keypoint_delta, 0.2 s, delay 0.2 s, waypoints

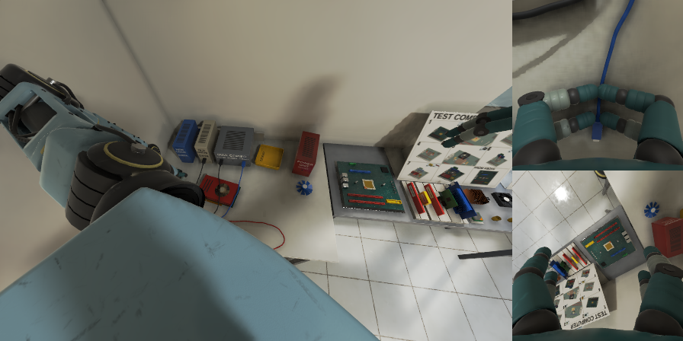R 456 263 203, 0 100 0, -77 0 64, 112, tips 19 -66 131, 19 66 131, -19 66 131, -19 -66 131. L -352 695 345, 14 99 -9, -51 0 -86, 0, tips 19 6 108, 19 -7 108, -19 -10 107, -19 10 107. Base. Head 40 58. Camera 689, 0 85 53, 100 0 0

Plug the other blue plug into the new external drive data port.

R499500500 L499497500501500500501500499t500490492i500515488m500514490r500486490 B500500500
